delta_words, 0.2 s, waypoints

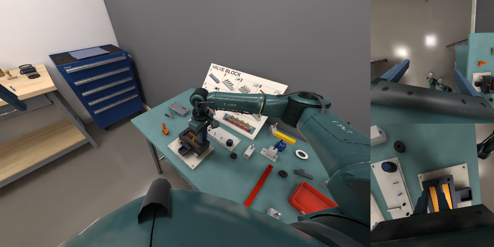R 82 462 362, 14 98 -14, -71 0 -70, 22. L -460 183 217, -13 97 22, 87 0 50, 110. Base. Head -10 45. Camera 1393, 0 71 71, 100 0 0

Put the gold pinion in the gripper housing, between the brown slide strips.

R right 1 up 5 L right 0 B500500500
